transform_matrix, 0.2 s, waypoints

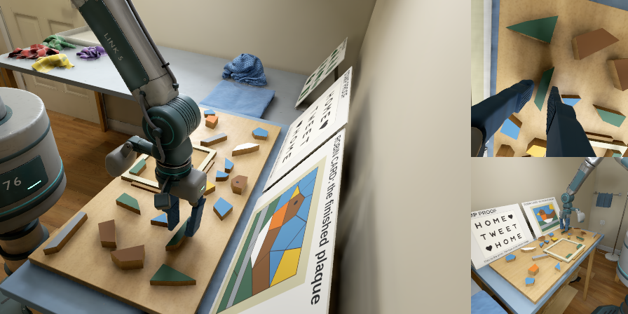R 574 124 56, 0 0 -100, -99 -17 0, 29. Camera 887 -199 554, -41 71 -58, 83 55 9
matrix: 0.165 -0.986 -0.002 0.574 -0.986 -0.165 0.000 0.124 0.000 0.002 -1.000 0.056; gripper: 0.029

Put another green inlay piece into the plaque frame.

matrix: 0.165 -0.986 -0.002 0.577 -0.986 -0.165 0.000 0.126 0.000 0.002 -1.000 0.050
